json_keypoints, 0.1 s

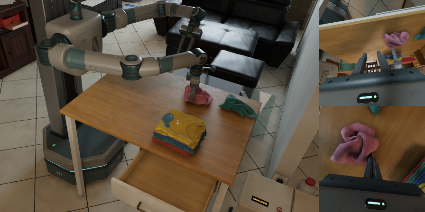R 730 86 802, 1 2 -100, 33 -94 -1, 2. L 564 309 928, 0 -71 -71, 100 0 0, 40. Base. Camera 1074 -1150 1728, -31 72 -62, 89 45 7
{"right": {"points": [728.4, 84.0, 921.9, 725.9, 96.3, 802.0, 733.3, 75.3, 801.8]}, "left": {"points": [563.4, 393.8, 1013.3, 593.7, 309.0, 928.4, 533.5, 308.9, 928.4]}, "base": [0.0, 0.0, 0.000]}

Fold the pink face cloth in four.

{"right": {"points": [722.7, 79.8, 958.6, 722.7, 94.0, 839.1, 728.0, 74.7, 838.5]}, "left": {"points": [563.3, 393.6, 1013.4, 593.7, 309.0, 928.3, 533.5, 308.7, 928.4]}, "base": [0.0, 0.0, -0.001]}
